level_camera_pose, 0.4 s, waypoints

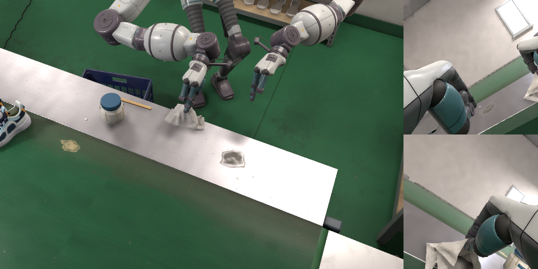R -12 1120 962, -27 77 -59, -31 -64 -70, 0, tips 21 47 154, 25 65 155, 9 56 78. L 226 1070 975, -27 76 -59, 31 65 70, 0, tips 30 -54 100, 26 -59 153, 8 -54 93. Camera 1997, 3 80 60, 100 -4 0
R497780490473577441469436430000t500500500i500500500m500500500 L557767494473576441531565570000t500500500i500500500m500500500

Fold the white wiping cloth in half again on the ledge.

R495778483483591463462460417000t502514495i502487495 Lt500499500
